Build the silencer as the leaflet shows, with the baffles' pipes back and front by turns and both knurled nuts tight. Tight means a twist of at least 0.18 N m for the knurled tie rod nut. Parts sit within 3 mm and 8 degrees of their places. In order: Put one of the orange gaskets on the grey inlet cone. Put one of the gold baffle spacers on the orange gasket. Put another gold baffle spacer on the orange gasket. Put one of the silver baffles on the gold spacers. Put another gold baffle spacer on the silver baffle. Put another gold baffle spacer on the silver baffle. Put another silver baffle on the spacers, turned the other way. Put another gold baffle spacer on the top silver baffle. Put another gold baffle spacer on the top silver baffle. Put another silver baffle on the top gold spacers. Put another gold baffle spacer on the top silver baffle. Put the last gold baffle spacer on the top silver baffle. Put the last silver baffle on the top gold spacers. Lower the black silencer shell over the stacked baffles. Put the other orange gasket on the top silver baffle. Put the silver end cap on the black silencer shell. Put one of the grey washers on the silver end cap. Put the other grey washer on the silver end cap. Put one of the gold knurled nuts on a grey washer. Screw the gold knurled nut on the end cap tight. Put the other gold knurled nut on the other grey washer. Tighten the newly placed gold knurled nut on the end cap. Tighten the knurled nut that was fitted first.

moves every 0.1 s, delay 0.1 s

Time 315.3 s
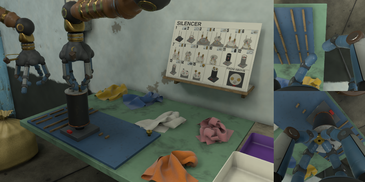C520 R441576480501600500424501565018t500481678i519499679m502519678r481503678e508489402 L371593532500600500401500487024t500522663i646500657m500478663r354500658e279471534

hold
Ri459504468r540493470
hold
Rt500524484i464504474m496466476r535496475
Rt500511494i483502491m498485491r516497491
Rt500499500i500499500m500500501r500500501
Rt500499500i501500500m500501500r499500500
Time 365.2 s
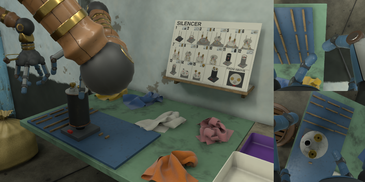C520 R432565487455584529581526552117t500426679i646500657m500563679r354500658e484530366 L371593532500600500401500488024t500522663i646500657m500478663r354500658e279471534

R502501497514489504500t500512500m500487500
R503501497514489504500t500512500m500487500
R503501498515489504500t500512500m500487500
R502502498515490504500t500513500m500487500
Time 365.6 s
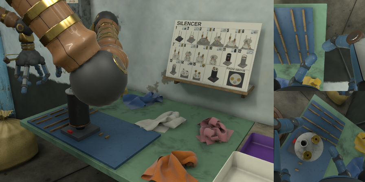C520 R433565487442572538567516572085t500441679i646500657m500546679r354500658e481533358 L371593532500600500401500488024t500522663i646500657m500478663r354500658e279471534

R502503497515491504500t500513499m500487499
R501505497515491503500t500513499m500488499
R500509499512494502500t500513500m500494500
R498514500505497501500t500511500m500495500
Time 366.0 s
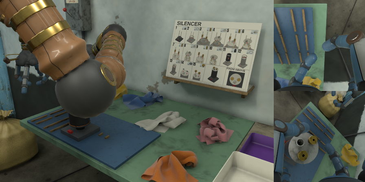C520 R433567487433559544556501583054t500458678i646500657m500531679r354500658e476536352 L371593532500600500401500488024t500522663i646500657m500478663r354500658e279471534

R496516500t500511500
R496515500t500503499i499500501m500493498
R498514500t500510495i495500504m500481491r504500503e499500502
R498512499t500503500i501500500m500501500r500500499
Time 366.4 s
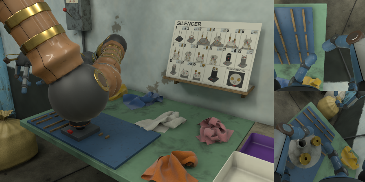C520 R432573488432558545555500584039t500469678i646500657m500527679r354500658e472538352 L371593532500600500401500488024t500522663i646500657m500478663r354500658e279471534

R498508499t500505499i499500501m500495498r501500501
R498504498500500500500t500509496i495500505m498487493r506500505
Rt500513493i492500506m499479488
Rt500496503i502500498m499507503r497500498
